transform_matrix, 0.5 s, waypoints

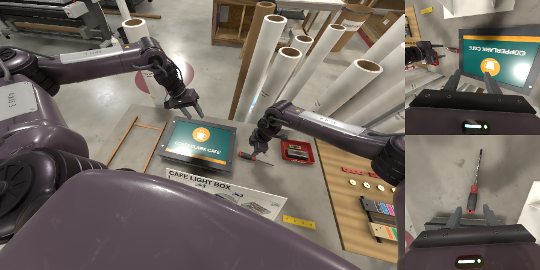R 515 -93 988, 0 0 -100, -95 -31 0, 50. L 472 212 1164, 5 -46 -89, -10 88 -46, 55. Base. Head 23 57. Camera 121 29 1624, 49 21 -84, 39 -92 0
right matrix: 0.306 -0.952 0.003 0.515 -0.952 -0.306 -0.003 -0.093 0.004 -0.002 -1.000 0.988; gripper: 0.050
left matrix: -0.994 -0.100 0.051 0.472 -0.112 0.881 -0.460 0.212 0.002 -0.463 -0.886 1.164; gripper: 0.055
base: 0.000 0.000 0.000
head: 0.399 0.999

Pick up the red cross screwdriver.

right matrix: 0.060 -0.998 -0.004 0.516 -0.998 -0.060 -0.001 -0.117 0.000 0.004 -1.000 0.968
left matrix: -0.996 -0.074 0.053 0.478 -0.091 0.792 -0.604 0.150 0.003 -0.607 -0.795 1.187
base: 0.000 0.000 -0.001
